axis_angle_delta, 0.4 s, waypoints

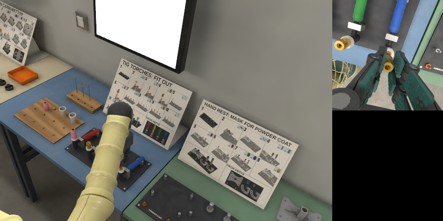R 565 -516 148, 0 0 -100, 0 -100 0, 15. Base. Camera 21 -1010 1026, 66 39 -64, 57 -81 10

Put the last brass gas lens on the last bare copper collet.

position: 0.0 -0.3 -0.2; rotation: 0.97 0.08 -0.24 0.1; gripper: 0.9
base: 0.0 0.0 0.0
